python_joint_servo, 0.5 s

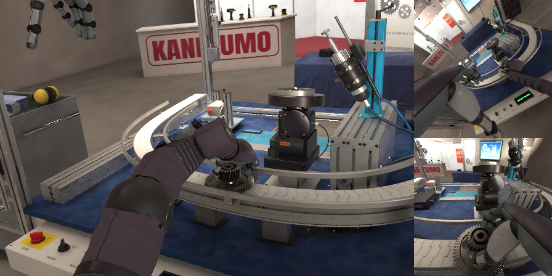R joints -24 65 -11 47 -35 25 75, 902 25 186, 31 47 -83, 90 -42 10, 63, tips 15 4 140, 21 82 141, 4 82 141, -13 75 136, -27 77 121. L joints -37 17 10 46 -42 98 26, 515 135 609, 0 0 -100, -100 0 0, 114, tips 15 24 137, 21 -109 141, 4 -109 140, -13 -110 136, -28 -111 118. Torso joints 461. Camera -10 -476 670, 80 49 -35, 49 -87 -9
right.servo_j([-0.413, 1.127, -0.188, 0.822, -0.609, 0.434, 1.306])
right.gripper.move(0.063)
right.move_thumb(0.015, 0.004, 0.140)
right.move_index(0.021, 0.082, 0.141)
right.move_middle(0.004, 0.082, 0.141)
right.move_ring(-0.013, 0.075, 0.136)
right.move_little(-0.027, 0.077, 0.121)
left.servo_j([-0.648, 0.303, 0.176, 0.798, -0.736, 1.709, 0.457])
left.gripper.move(0.114)
left.move_thumb(0.015, 0.024, 0.137)
left.move_index(0.021, -0.109, 0.141)
left.move_middle(0.004, -0.109, 0.140)
left.move_ring(-0.013, -0.110, 0.136)
left.move_little(-0.028, -0.111, 0.118)
torso.move(0.461)

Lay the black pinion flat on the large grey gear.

right.servo_j([-0.416, 1.138, -0.209, 0.837, -0.607, 0.406, 1.323])
right.gripper.move(0.048)
right.move_thumb(0.016, 0.032, 0.136)
right.move_index(0.021, 0.064, 0.138)
right.move_middle(0.004, 0.072, 0.139)
right.move_ring(-0.012, 0.072, 0.135)
